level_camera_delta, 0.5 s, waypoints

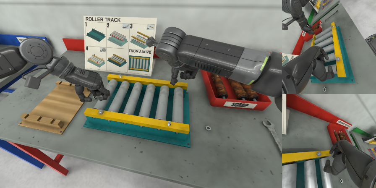R 148 357 428, 1 100 0, 76 -1 65, 13, tips 17 27 106, 17 67 107, 6 44 73, -10 40 65, -21 39 59. L -175 355 324, 1 100 0, -100 1 -9, 13, tips 17 -27 106, 18 -67 107, 6 -44 73, -10 -40 65, -21 -39 59. Base. Camera 460, -2 71 71, 100 3 0

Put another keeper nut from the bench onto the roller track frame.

R549503426500436500501t500499501i500501501m500500501r500500501l500500501 L463502563500432500501t500501501i499499501m500500500r500500500l500500501 B500500500
